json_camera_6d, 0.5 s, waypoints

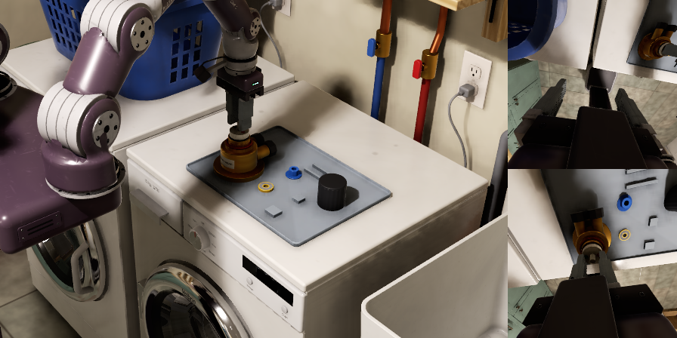R -31 -102 1786, -2 83 55, 66 43 -62, 26. L -255 -310 1794, -2 83 55, 65 43 -63, 94. Base. Camera 1031, 2 -83 -55
{"right": {"position": [-0.031, -0.102, 1.786], "rotation": [0.752, -0.351, 0.558, 0.659, 0.426, -0.620], "gripper": 0.026}, "left": {"position": [-0.255, -0.310, 1.794], "rotation": [0.759, -0.347, 0.551, 0.651, 0.430, -0.625], "gripper": 0.094}, "base": [0.000, 0.000, 0.000]}

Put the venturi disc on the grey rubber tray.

{"right": {"position": [-0.031, -0.097, 1.789], "rotation": [0.752, -0.351, 0.558, 0.659, 0.426, -0.620], "gripper": 0.007}, "left": {"position": [-0.255, -0.310, 1.794], "rotation": [0.759, -0.348, 0.551, 0.651, 0.430, -0.625], "gripper": 0.094}, "base": [0.000, 0.000, 0.000]}
